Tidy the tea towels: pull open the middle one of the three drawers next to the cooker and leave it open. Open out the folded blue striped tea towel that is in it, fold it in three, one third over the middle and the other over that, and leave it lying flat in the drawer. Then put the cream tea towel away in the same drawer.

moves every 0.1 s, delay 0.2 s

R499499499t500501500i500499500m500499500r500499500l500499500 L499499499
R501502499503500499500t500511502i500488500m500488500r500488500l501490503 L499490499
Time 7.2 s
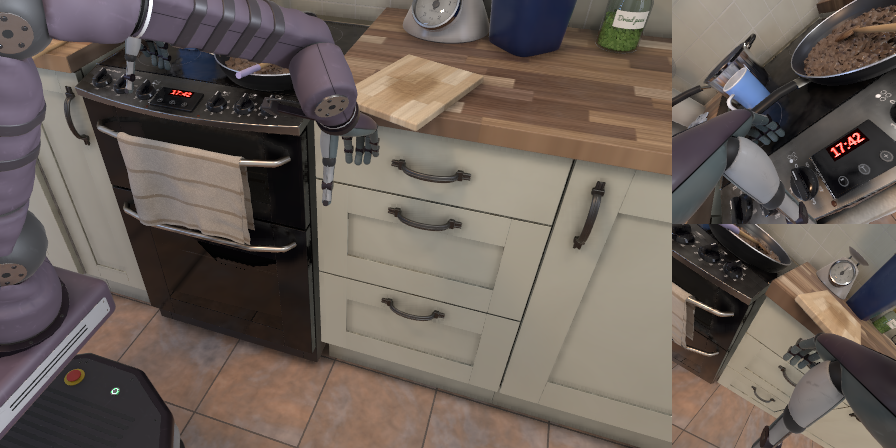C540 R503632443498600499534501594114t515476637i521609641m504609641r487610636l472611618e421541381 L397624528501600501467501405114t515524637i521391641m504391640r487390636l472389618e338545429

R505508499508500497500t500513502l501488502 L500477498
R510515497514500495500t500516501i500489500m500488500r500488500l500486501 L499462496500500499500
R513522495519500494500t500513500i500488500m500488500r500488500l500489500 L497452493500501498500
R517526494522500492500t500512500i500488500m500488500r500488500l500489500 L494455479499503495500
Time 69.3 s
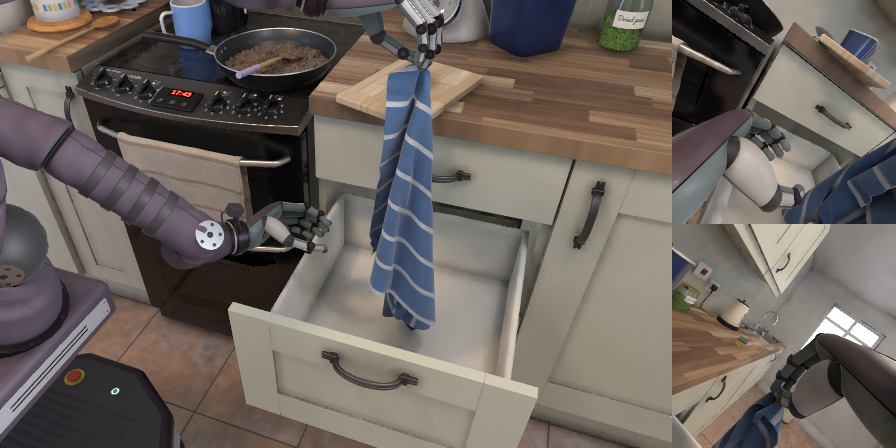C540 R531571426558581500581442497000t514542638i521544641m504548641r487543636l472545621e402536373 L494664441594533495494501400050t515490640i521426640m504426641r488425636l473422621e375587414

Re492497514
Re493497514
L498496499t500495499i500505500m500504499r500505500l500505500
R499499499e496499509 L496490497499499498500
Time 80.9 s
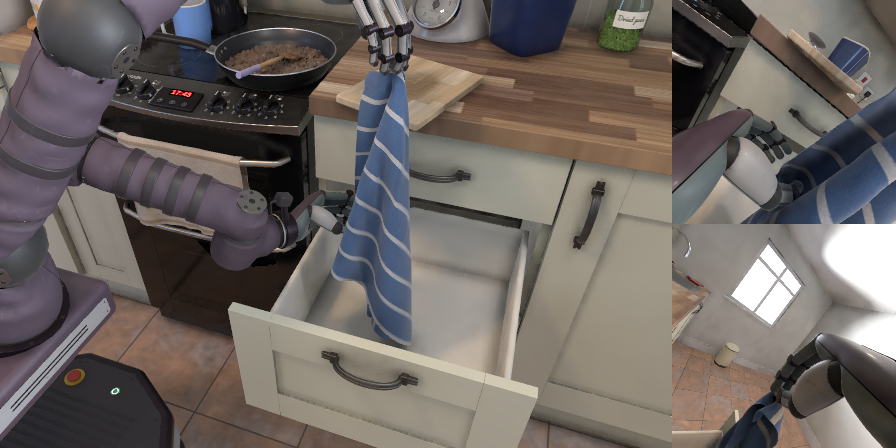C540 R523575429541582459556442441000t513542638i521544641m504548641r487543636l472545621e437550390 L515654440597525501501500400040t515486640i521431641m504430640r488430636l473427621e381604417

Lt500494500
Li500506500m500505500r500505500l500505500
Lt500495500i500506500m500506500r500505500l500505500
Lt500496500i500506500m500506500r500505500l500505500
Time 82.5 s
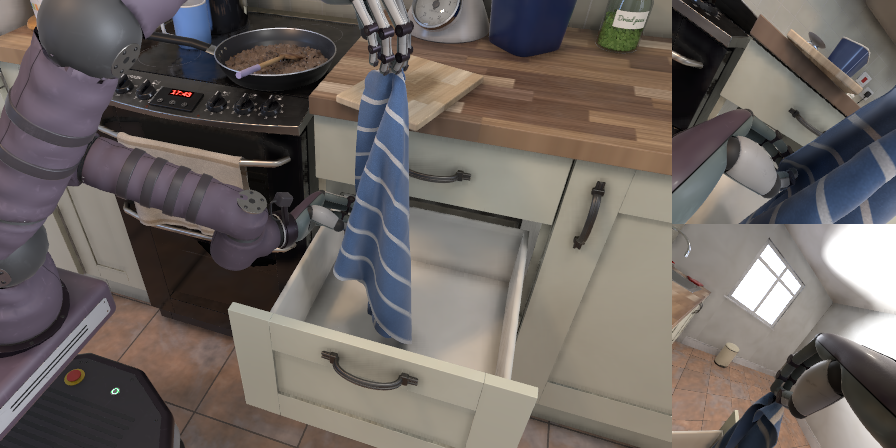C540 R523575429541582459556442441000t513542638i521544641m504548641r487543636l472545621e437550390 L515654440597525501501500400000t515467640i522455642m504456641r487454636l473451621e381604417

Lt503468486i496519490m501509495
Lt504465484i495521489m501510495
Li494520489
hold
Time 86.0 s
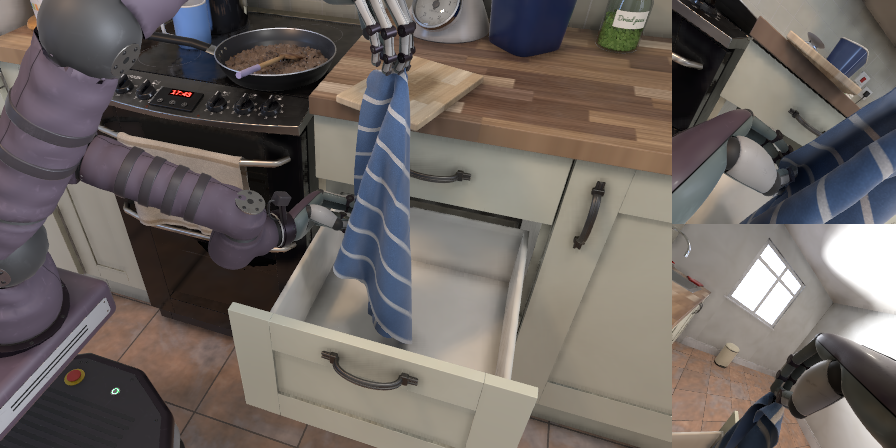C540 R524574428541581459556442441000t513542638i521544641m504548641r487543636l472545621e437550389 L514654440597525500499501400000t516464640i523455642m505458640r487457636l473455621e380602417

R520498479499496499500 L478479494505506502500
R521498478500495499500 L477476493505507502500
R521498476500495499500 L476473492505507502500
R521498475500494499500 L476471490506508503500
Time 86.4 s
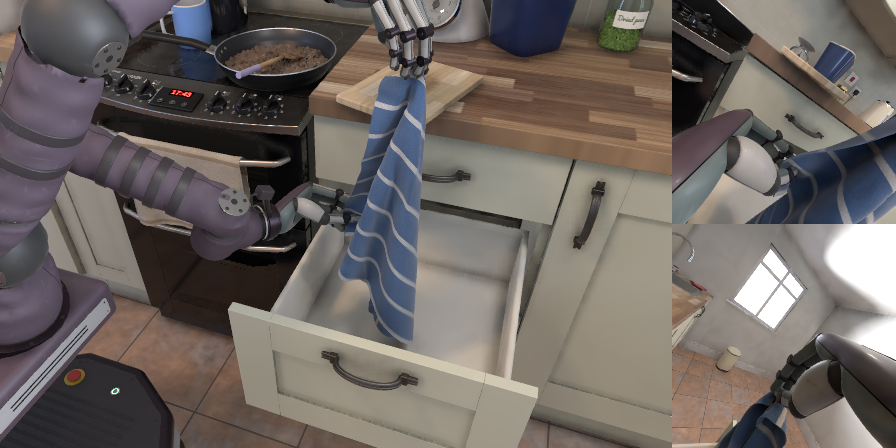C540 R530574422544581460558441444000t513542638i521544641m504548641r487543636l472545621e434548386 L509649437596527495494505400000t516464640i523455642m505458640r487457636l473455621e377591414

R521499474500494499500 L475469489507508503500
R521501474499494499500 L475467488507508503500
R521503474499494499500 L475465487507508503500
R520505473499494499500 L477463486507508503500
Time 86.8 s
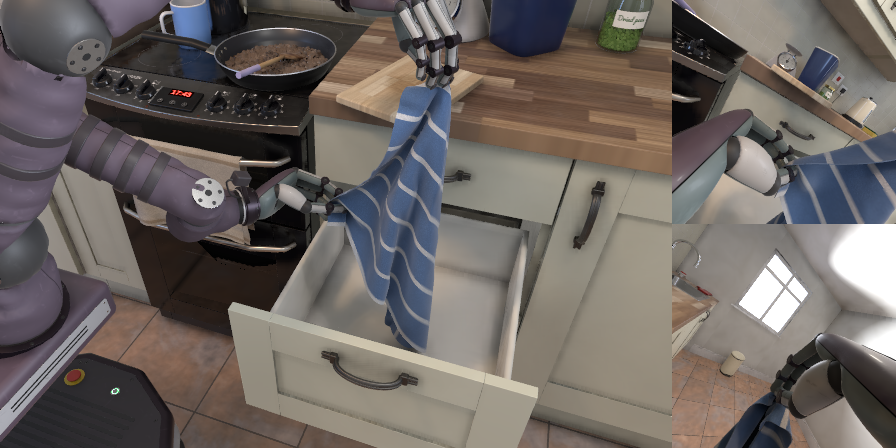C540 R538574415546580463561441447000t513542638i521544641m504548641r487543636l472545621e431546384 L501640434595530489485511402000t516464640i523456642m505458640r487457636l473455621e371578412

R519507473500494499500 L478460486507509503500
R517509473500494498500 L480458486507509503500
R516510474500494498500 L481457486507509503500e472469497
R515511475499493498500 L482456485507509502500e472471496
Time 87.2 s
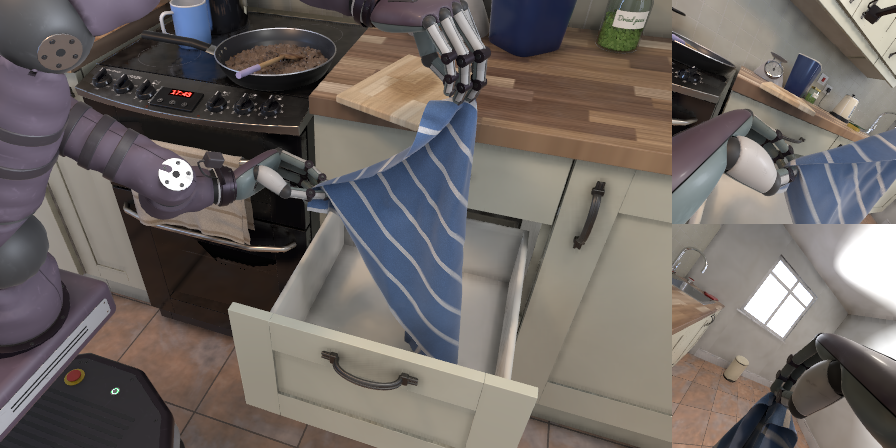C540 R546576406549580465564440452000t513542638i521544641m504548641r487543636l472545621e427544381 L493628429592535483475519405000t516463640i523455642m505458640r487457636l473455621e360564411

R514511475499493499500 L483456483507509502500
R512511476500494499500 L483456483507509503500
R511511478500494499500 L484457484506509503500
R510511479500494499500 L487457485506508503500
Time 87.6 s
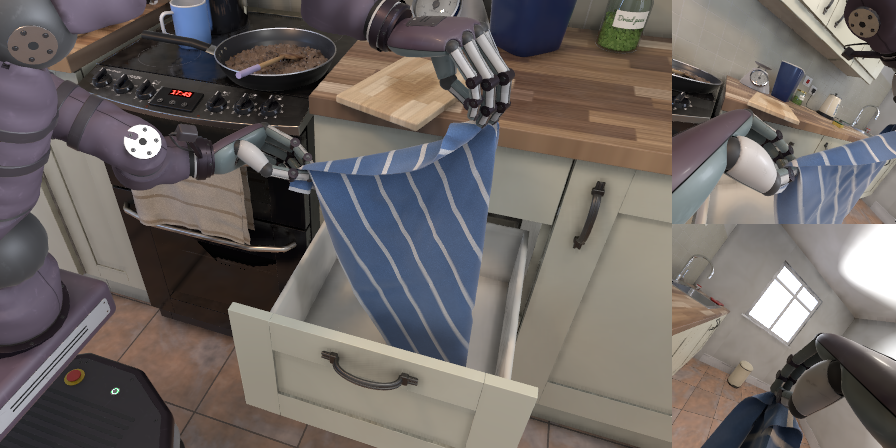C540 R550579399553579468566438457000t513542638i521544641m504548641r487543636l472545621e425543381 L489617425590538477467524409000t516463640i523455642m505458640r487457636l473455621e353557410

R508511480499494499500 L490459486506508502500
R507512481499495499500 L492460484506508502500
R505511483500495499500 L493461483506508502500
R504511484500496499500 L494463484505507502500
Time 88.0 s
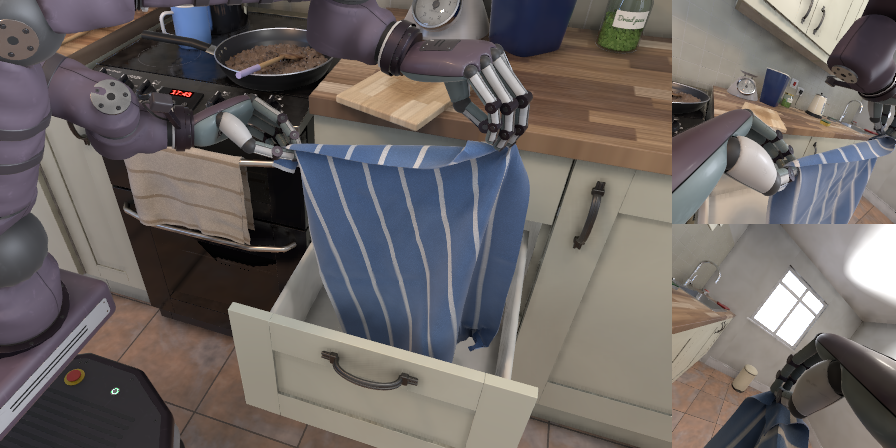C540 R555583392556578471568438462000t513542638i521544641m504548641r487543636l472545621e423542380 L484602419586543472457529415000t516463640i523455642m505458640r487457636l473455621e343549410

R503510486500496499500 L495465485505506502500
R502509488500496499500 L496468487504506502500
R501507490500496499500 L497472489504505501500
R500504493 L498479492e495497503
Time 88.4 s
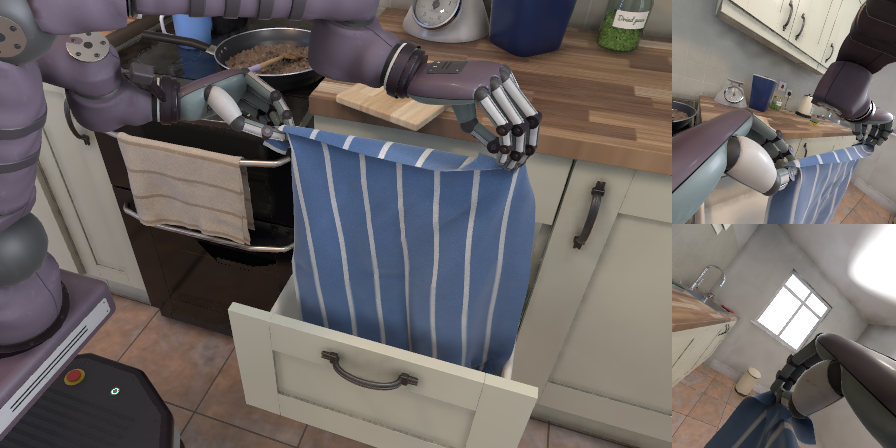C540 R556587388557578474569437465000t513542638i521544641m504548641r487543636l472545621e422541380 L483593415583547469451533419000t516463640i523455642m505458640r487457636l473455621e339547408

Le498499502
hold
L498498500500501500500
R499499499 L498499501
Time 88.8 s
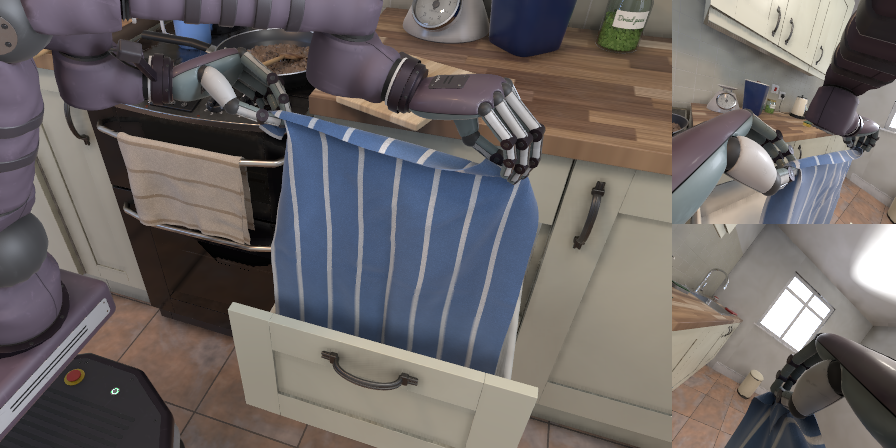C540 R557589386559577476570437467000t513542638i521544641m504548641r487543636l472545621e421541380 L483586412581549467447535423000t516463640i523455642m505458640r487457636l473455621e337545408

hold
hold
hold
hold
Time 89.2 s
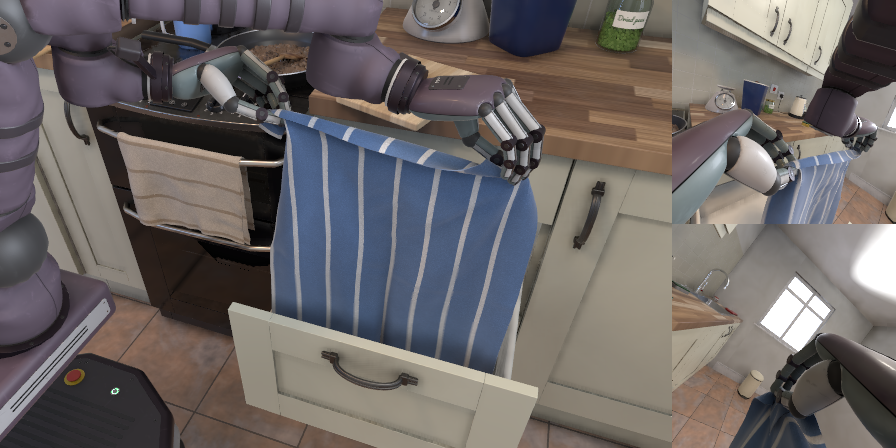C540 R557589386559577476570437467000t513542638i521544641m504548641r487543636l472545621e420541380 L483586412580549466447535423000t516463640i523455642m505458640r487457636l473455621e337545409

hold
hold
hold
hold
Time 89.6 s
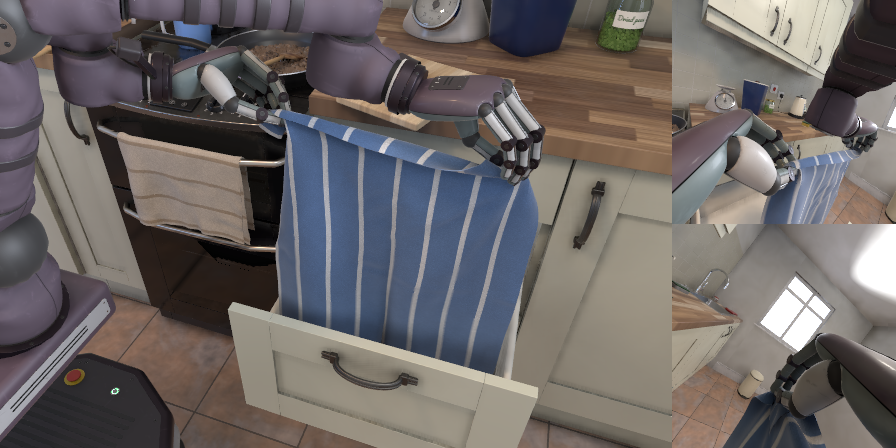C540 R557589386559577476570437467000t513542638i521544641m504548641r487543636l472545621e420541380 L483586412580549466447535423000t516463640i523455642m505458640r487457636l473455621e337545409

hold
hold
hold
hold
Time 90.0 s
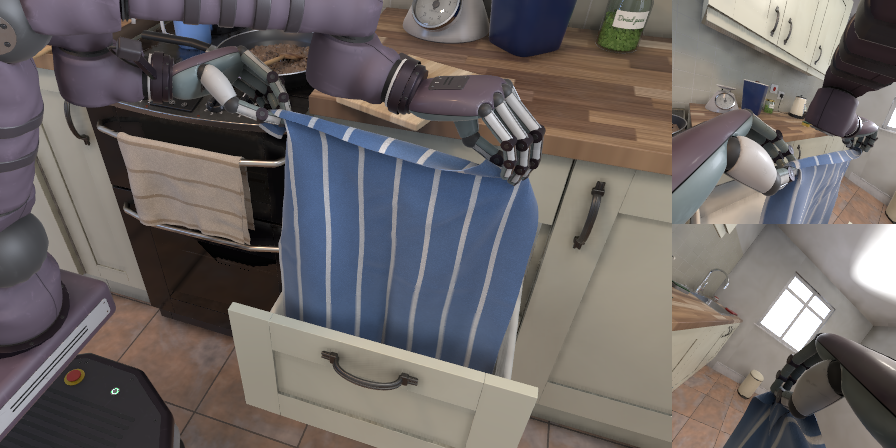C540 R557589386559577476570437467000t513542638i521544641m504548641r487543636l472545621e420541380 L483586412580549466447535423000t516463640i523455642m505458640r487457636l473455621e337545409

hold
hold
hold
hold
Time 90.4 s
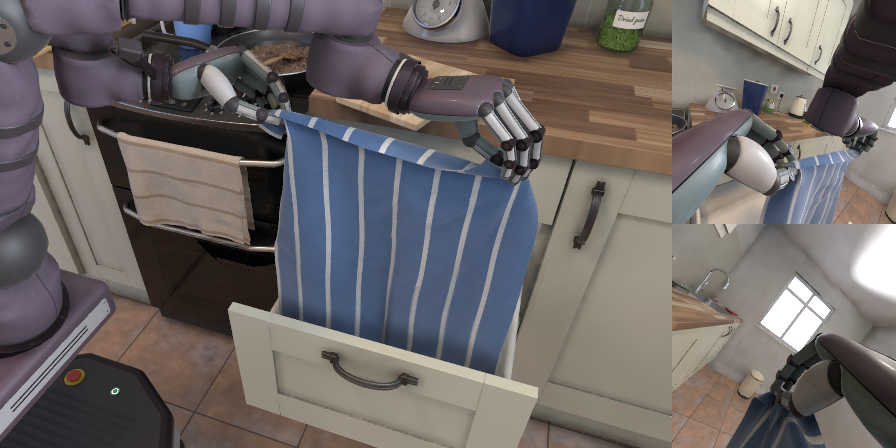C540 R557589386559577476570437467000t513542638i521544641m504548641r487543636l472545621e420541380 L483586412580549466447535423000t516463640i523455642m505458640r487457636l473455621e337545409

hold
hold
hold
hold
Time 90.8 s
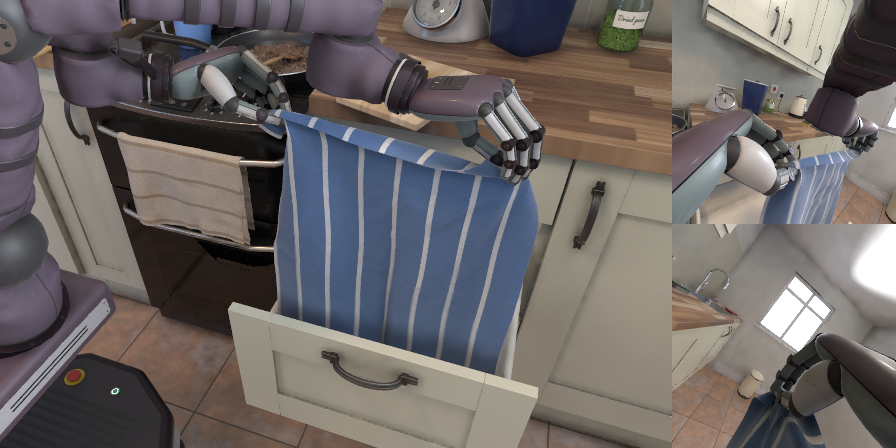C540 R557589386559577476570437467000t513542638i521544641m504548641r487543636l472545621e420541380 L483586412580549466447535423000t516463640i523455642m505458640r487457636l473455621e337545409

hold
hold
hold
hold
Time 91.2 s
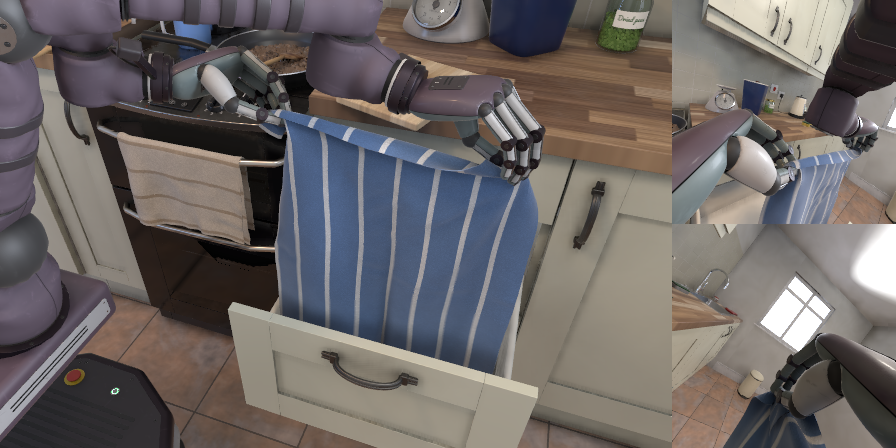C540 R557589386559577476570437467000t513542638i521544641m504548641r487543636l472545621e420541380 L483586412580549466447535423000t516463640i523455642m505458640r487457636l473455621e337545409

hold
hold
hold
hold
hold
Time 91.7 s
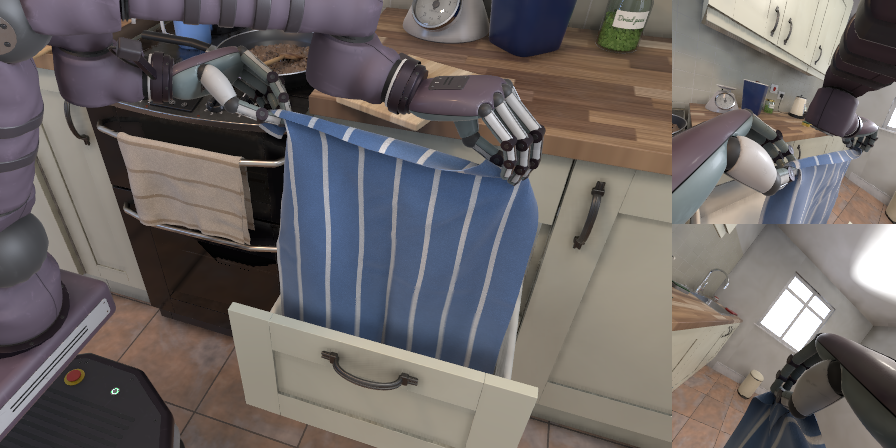C540 R557589386559577476570437467000t513542638i521544641m504548641r487543636l472545621e420541380 L483586412580549466447535423000t516463640i523455642m505458640r487457636l473455621e337545409

hold
hold
hold
hold
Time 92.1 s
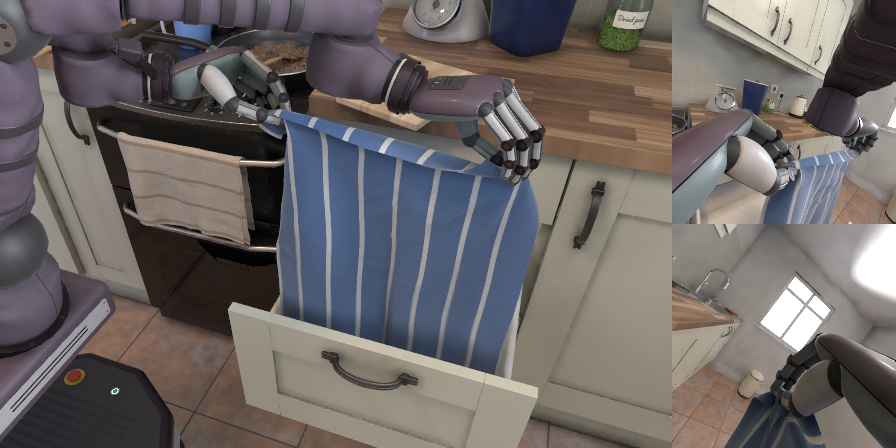C540 R557589386559577476570437467000t513542638i521544641m504548641r487543636l472545621e420541380 L483586412580549466447535423000t516463640i523455642m505458640r487457636l473455621e337545409

hold
hold
hold
hold
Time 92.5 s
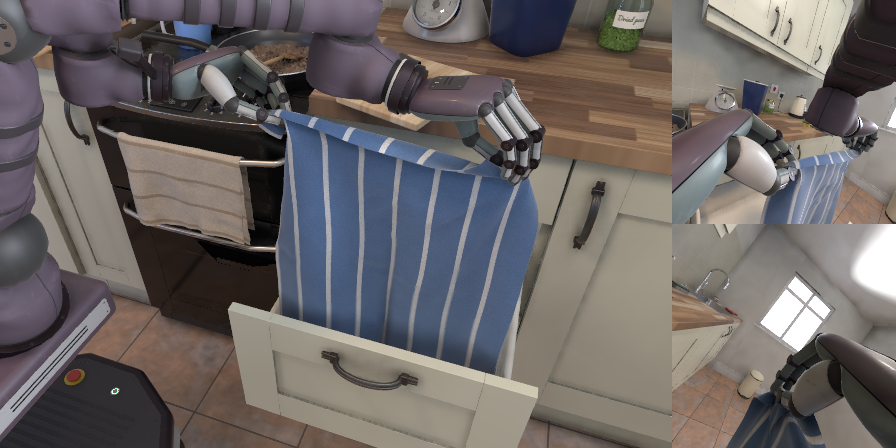C540 R557589386559577476570437467000t513542638i521544641m504548641r487543636l472545621e420541380 L483586412580549466447535423000t516463640i523455642m505458640r487457636l473455621e337545409

hold
Le501500505
Le501499512
Le501499519
Le502499523
Le502499525
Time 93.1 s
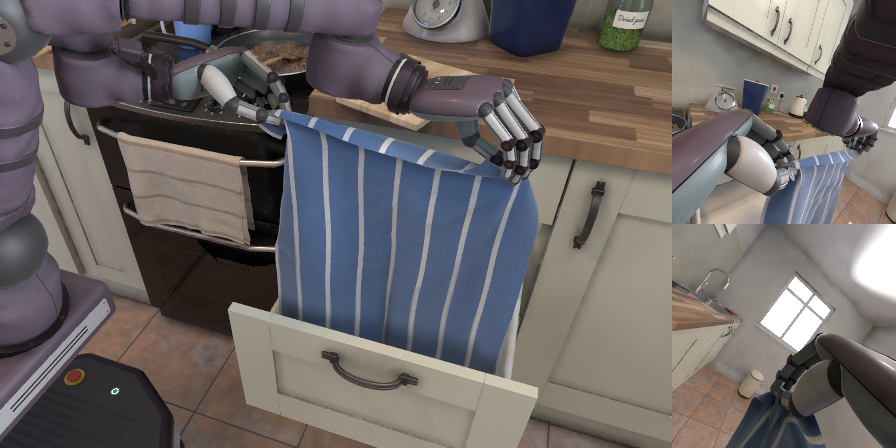C540 R557589386559577476570437467000t513542638i521544641m504548641r487543636l472545621e420541380 L483586412580549466447535423000t516463640i523455642m505458640r487457636l473455621e337545411

Le502500526
Le503501525
R499503497 L498502498
R498507495 L498505495
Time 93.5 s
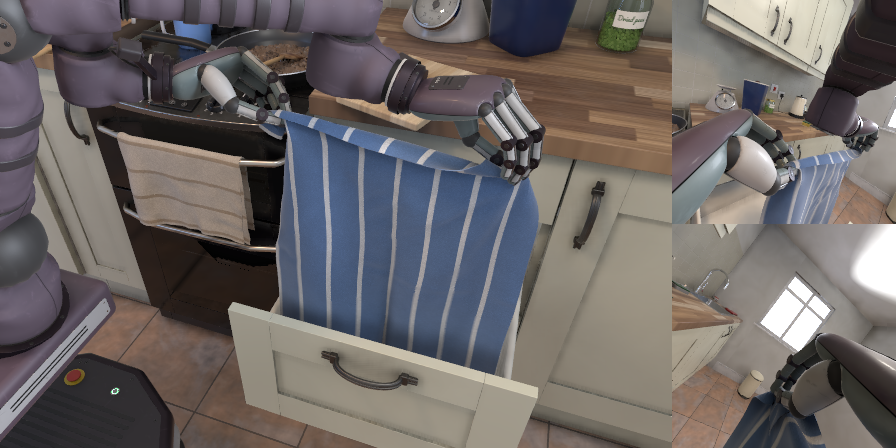C540 R557589386559577476570437467000t513542638i521544641m504548641r487543636l472545621e420541380 L483586412580549466447535423000t516463640i523455642m505458640r487457636l473455621e337545419

R497510492 L498509492
R496511491 L498510490
R496510490 L498511490
R497510491 L497511491
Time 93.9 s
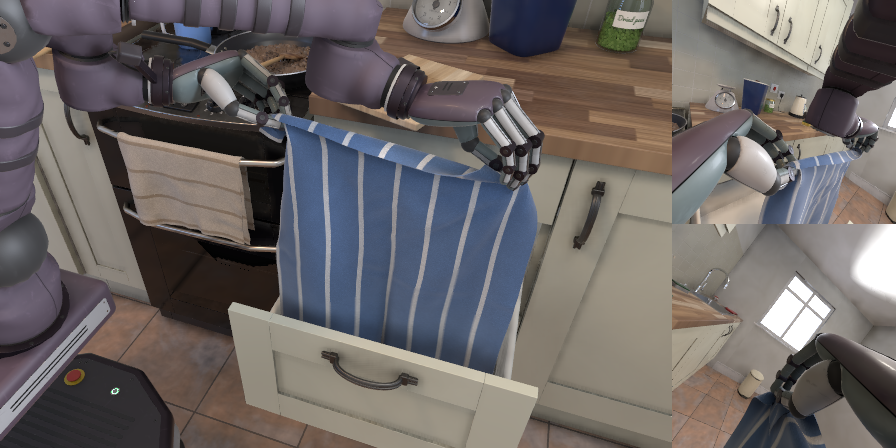C540 R556591384559577476570437467000t513542638i521544641m504548641r487543636l472545621e420541380 L483588410580549466447535423000t516463640i523455642m505458640r487457636l473455621e338545420

R497511491 L497511491
R498511492 L497512492
R498511494 L497512494
R499512496 L498513497
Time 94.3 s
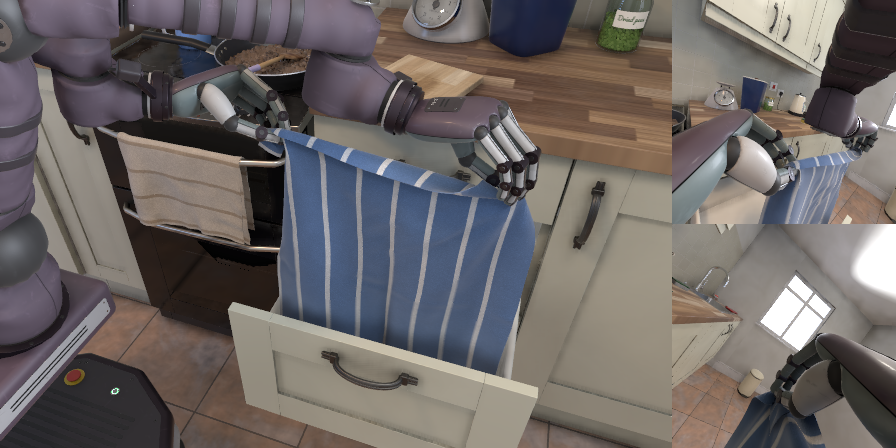C540 R556595382559577476570436467000t513542638i521544641m504548641r487543636l472545621e420541380 L482591407580549466447535423000t516463640i523455642m505458640r487457636l473455621e339546419

R500514501501499500500 L499515501502500500500
R501516505502498500500 L500517506504499501500
R504522512504496500500 L503522514507499501500
R507527518506494500500 L505526522509499502500
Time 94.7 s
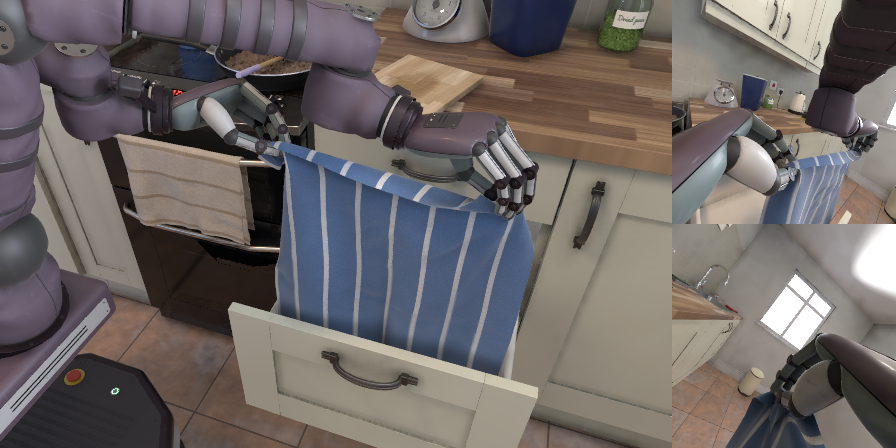C540 R556599381559577476570437467000t513542638i521544641m504548641r487543636l472545621e422541379 L482596407580549467447535423000t516463640i523455642m505458640r487457636l473455621e341547418

R508532525507493500500 L508531528511499502500
R508534529508492500500e522513490 L510534531512499502500
R508537531508492501500 L511535533513499502500
R509538530508492501500 L512536534513499502500
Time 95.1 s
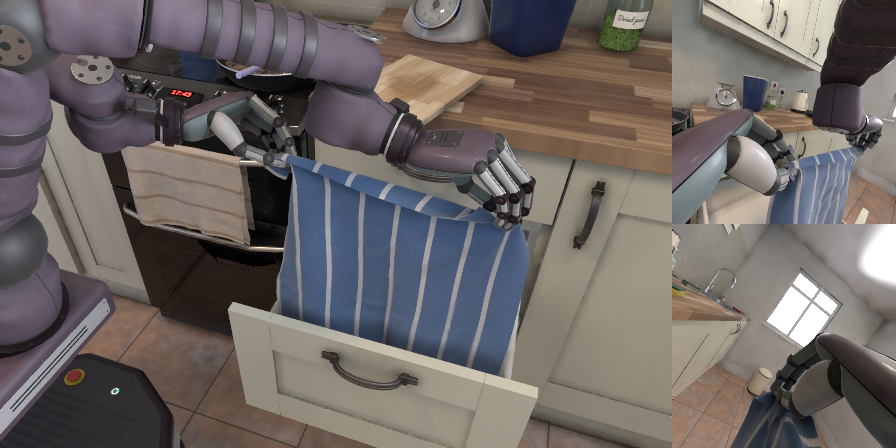C540 R558608387560579484572439468000t513542638i521544641m504548641r487543636l472545621e427544378 L484605413580554473447541426000t516463640i523455642m505458640r487457636l473455621e345550419

R511538531509492500500 L512536535513499502500
R512538532509492500500 L512537535513499502500
R512537533509492500500 L512537535513499503500
R512536532508492500500 L512537534513499503500
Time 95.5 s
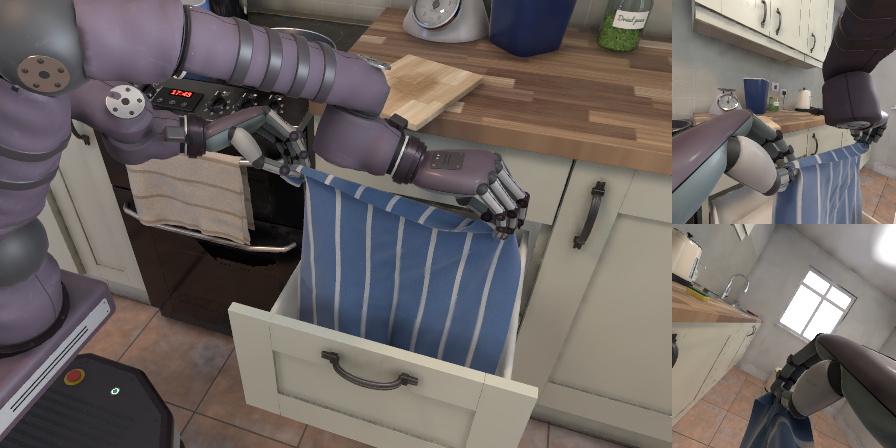C540 R561620397560580496575442469000t513542638i521544641m504548641r487543636l472545621e435550374 L488617424578559481446550432000t516463640i523454642m505458640r487457636l473455621e352556421

R512536533508492500500 L512537533514499502500
R513536533509492500500 L513537534514499502500
R513536535509492500500e532532493 L513537532514498503500
R512536535509492500500e531533493 L513535531514497503500
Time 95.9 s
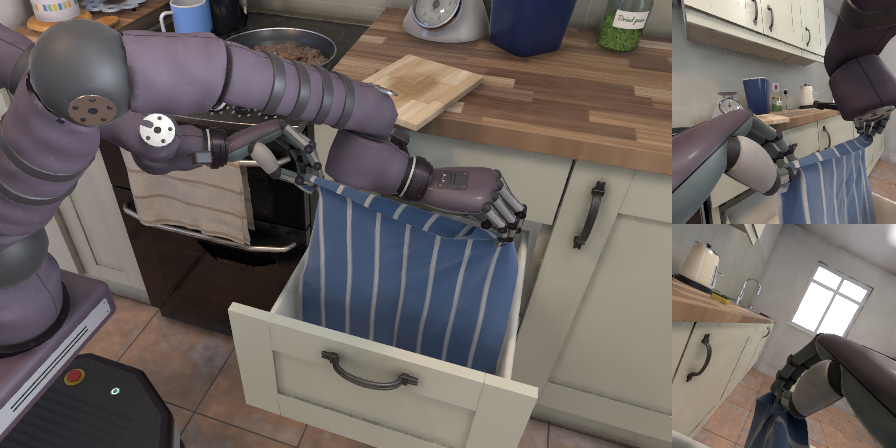C540 R566632408559580508578446470000t513542638i521544641m504548641r487543636l472545621e444557372 L492629436576564491445557439000t516463640i523454642m505458640r487457636l473455621e360563423

R511536535509492500500 L511536529515495504500
R511536533509492499500 L510536529517494504500
R511537532509492499500 L510536528518493504500
R512537531510492499500 L510536528518492504500e523539494
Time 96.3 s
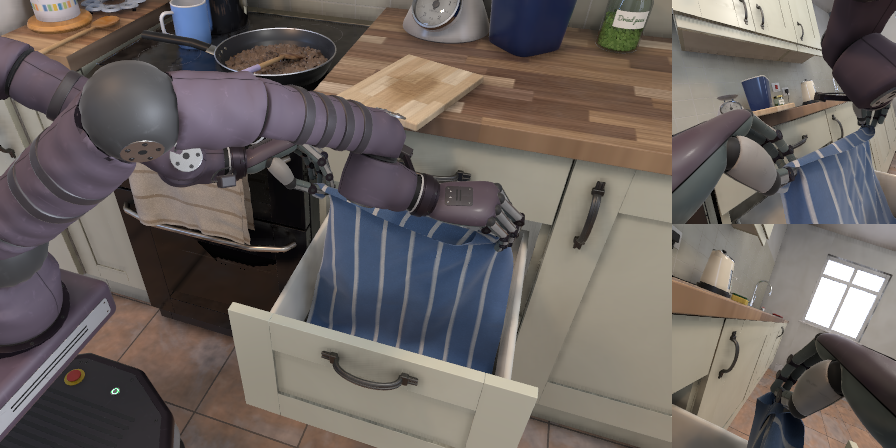C540 R570644420557579521581449472000t513542638i521544641m504548641r487543636l472545621e454567371 L497641446574567504444564447000t516463640i523454642m505458640r487457636l473455621e367572422

R512536532510492499500 L512537528518491504500e523543496
R511536532510492499500 L513537530518491504500
R510535533509492499500e524545499 L513537531518491505500
R510536534509492499500 L512537530518492505500
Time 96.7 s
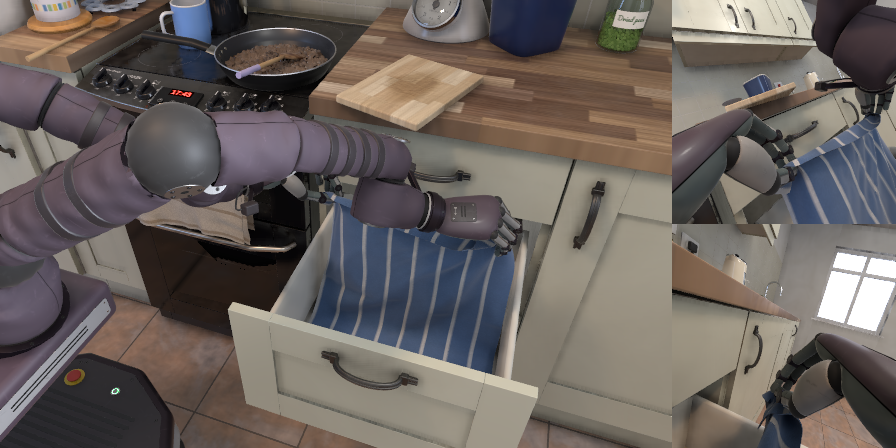C540 R574656431555576534583451474000t513542638i521544641m504548641r487543636l472545621e462579371 L500652456570568523445571455000t516463640i523454642m505458640r487457636l473455621e374584421

R511536532509492499500 L511536529517492505500
R512536529509493499500 L510536527516492504500
R510533525507494499500 L508532523513494503500
R508529522505496498500 L506529518509496501500
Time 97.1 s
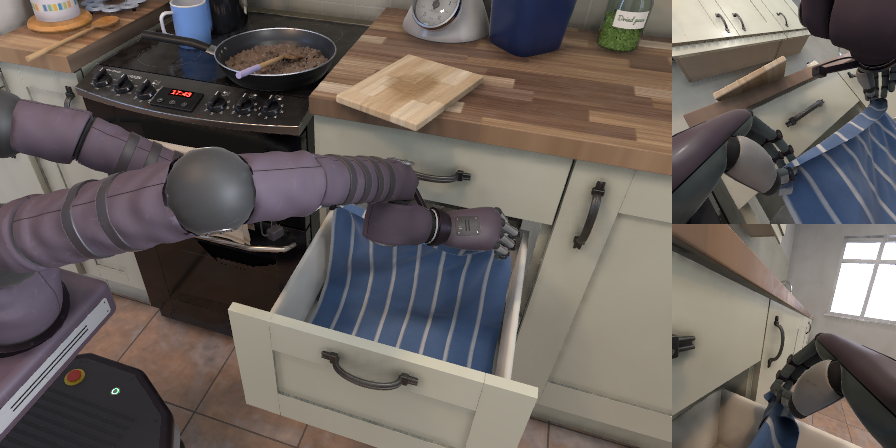C540 R577667442552572545585453477000t513542638i521544641m504548641r487543636l472545621e468593372 L504664467563566541445575464000t516463640i523454642m505458640r487457636l473455621e380601422

R506526520 L504526514
R505526517501500497500 L503527512502498499500
R505525516500501497500e508534513 L502528511500499498500
R505525514500501497500 L502529509499499498500
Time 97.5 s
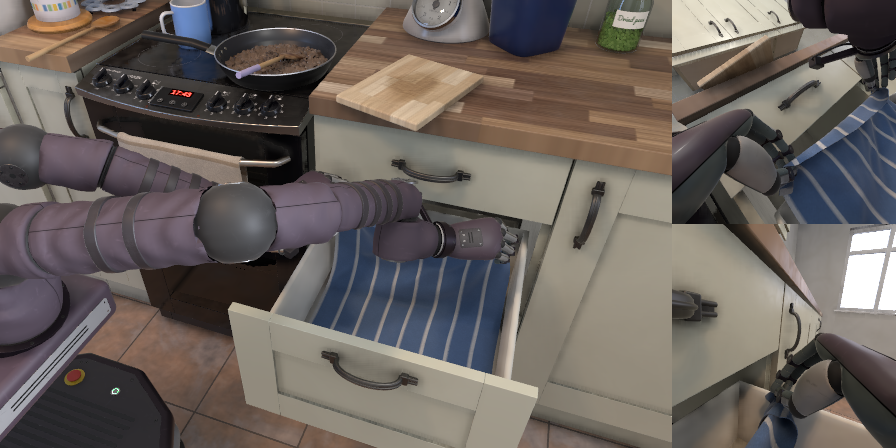C540 R580677449551569551586453478000t513542638i521544641m504548641r487543636l472545621e472604375 L507674473559563550445577469000t516463640i523454643m505458640r487457636l473455621e382614424

R504521512500501497500 L502526508499499498500
R503518511 L501521507
R501511508500501498500 L500513504
L499506502500500499500
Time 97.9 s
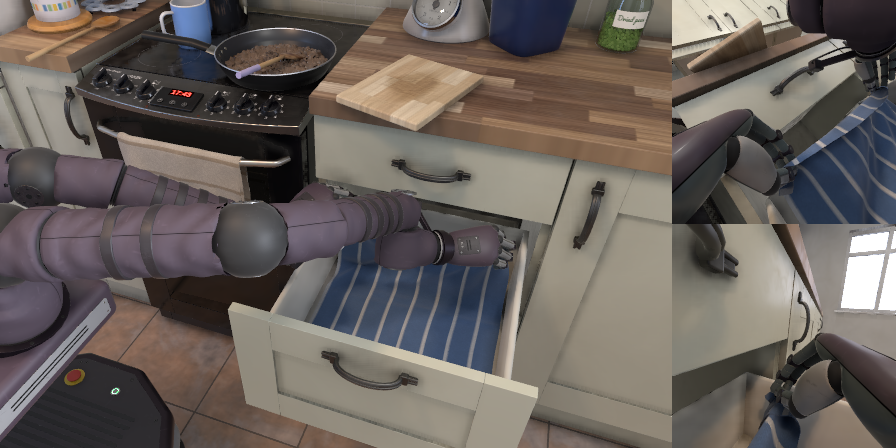C540 R582684454553568551584451478000t513542638i521544641m504548641r487543636l472545621e474613379 L508683477560562551447578468000t516463640i523454643m505458640r487457636l473455621e382625426

R499501502
hold
hold
hold
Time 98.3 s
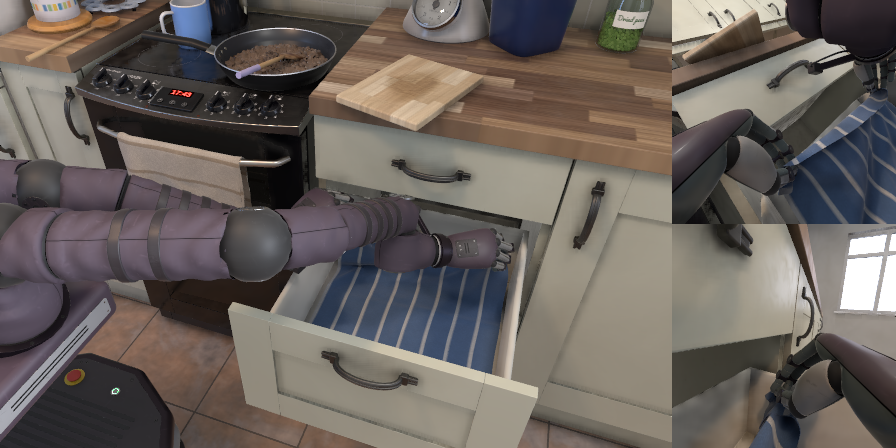C540 R582687456554567550583450477000t513542638i521544641m504548641r487543636l472545621e474615380 L508685477560562551447578467000t516463640i523454643m505458640r487457636l473455621e382628426

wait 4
R499499499499500500500 L498499499
R498501498498501500500 L498501497499501503500
R498505495497502500500 L498504494498501507500
R496510492495504500500 L498507490497502513500
R494515488494505500500 L498509487497503517500
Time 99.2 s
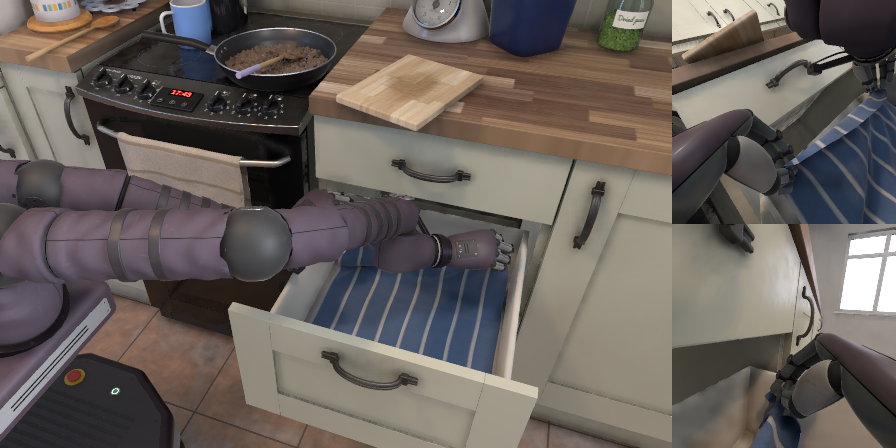C540 R582688455555568549583449477000t513542638i521544641m504548641r487543636l472545621e474615380 L508686477559563550445577467000t516463640i523454643m505458640r487457636l473455621e382627427

R492519486493506500500 L499510484496504520500
R492520485492507500500 L499510483496505521500
R492521486492507501500 L499511482495505521500
R493522486492507501500 L499510482496505520500
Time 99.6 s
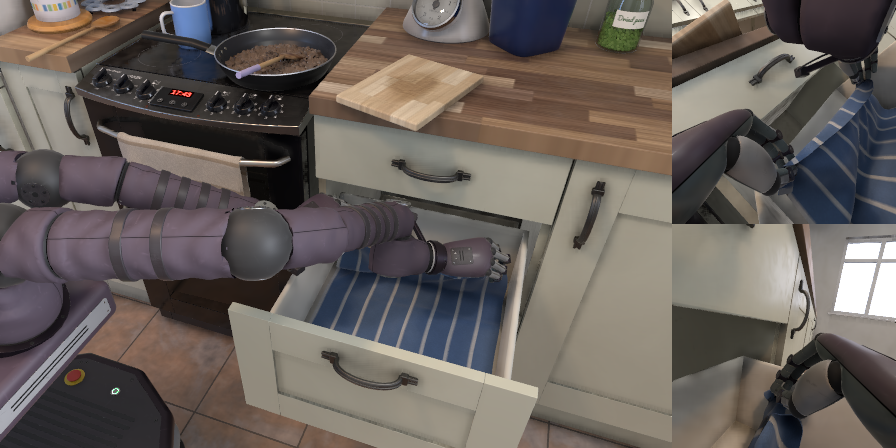C540 R581693451557571541582448476000t513542638i521544641m504548641r487543636l472545621e474616381 L507691472546576546430563466000t516463640i523454643m505458640r487457636l473455621e382624430

R493522486493506501500 L497509483497504515500
R493522485493506502500e502513504 L495510485498502510500
R493523486494506502500e500515502 L495509486
R493523486494505502500 L495510486500500504500
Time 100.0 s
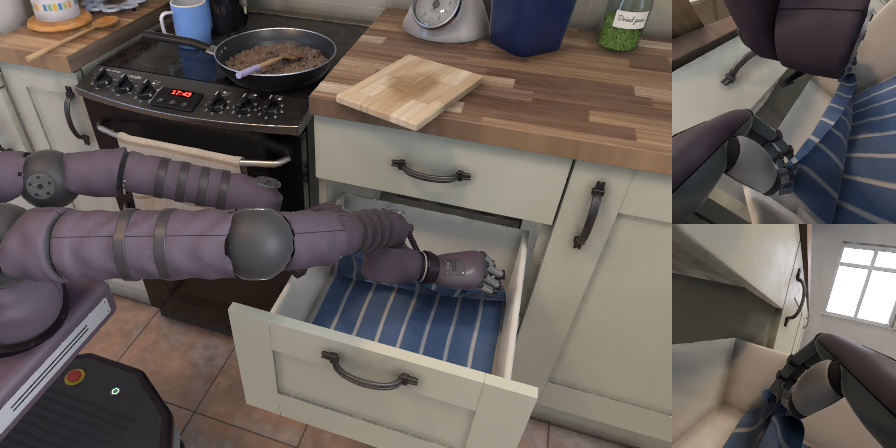C540 R579701446559575531581447474000t513542638i521544641m504548641r487543636l472545621e474618383 L506695467534585542419549467000t516463640i523454643m505458640r487457636l473455621e381627433

R493524486494505502500 L495511485
R492525486494505503500 L494511485501500503500
R492525486494505503500 L494511485
R492524486494505502500 L494510485501500503500
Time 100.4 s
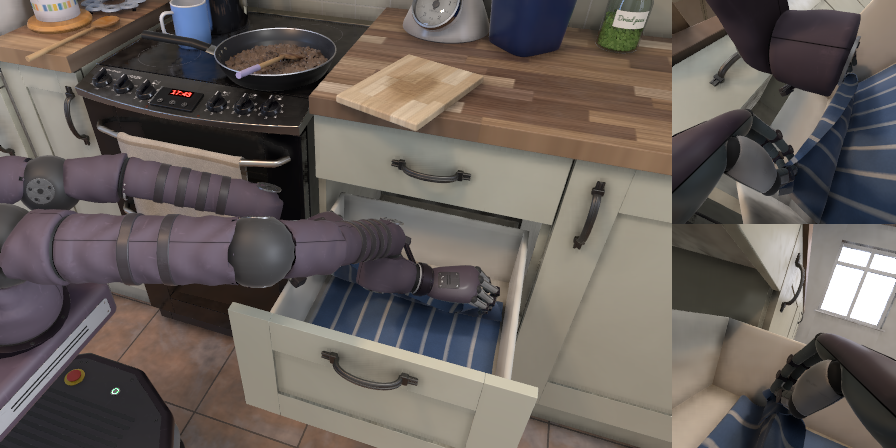C540 R577709441559578522581447473000t513542638i521544641m504548641r487543636l472545621e474622384 L505699462530586541417545467000t516463640i523454643m505458640r487457636l473455621e381630431

R492524486494505502500 L494510485501499503500
R492523485494505502500 L494509485
R494520486495505502500 L495509487500499502500
R495517489496504502500 L496507489500500502500
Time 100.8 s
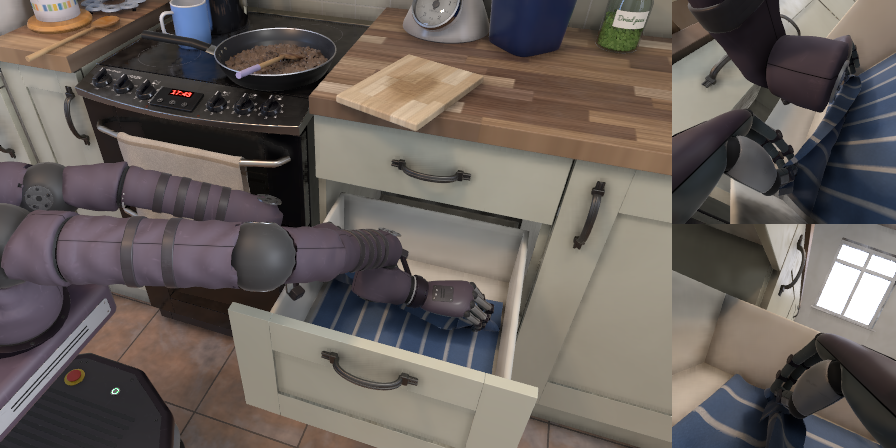C540 R575716437558580515580447472000t513542638i521544641m504548641r487543636l472545621e474625385 L504702459528586542416544467000t516463640i523454643m505458640r487457636l473455621e381631429

R496511493
L497502496
hold
R499500499
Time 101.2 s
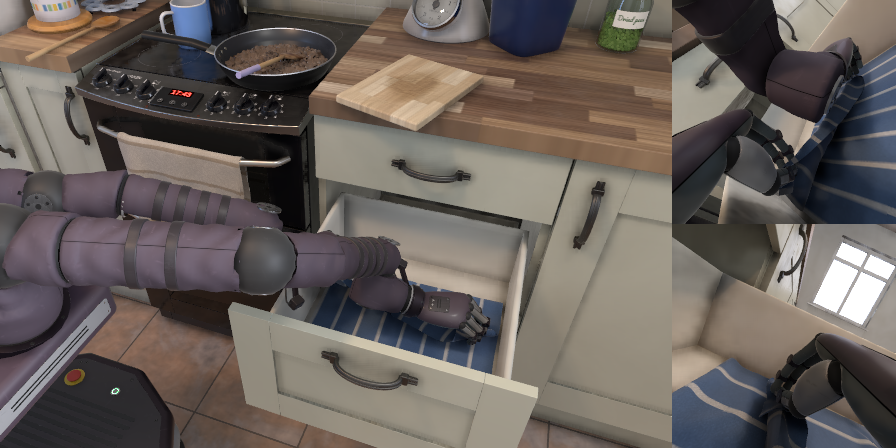C540 R573722433557582510580448471000t513542638i521544641m504548641r487543636l472545621e474628386 L503704455526587542416542466000t516463640i523454643m505458640r487457636l473455621e381634427

hold
hold
hold
hold
hold
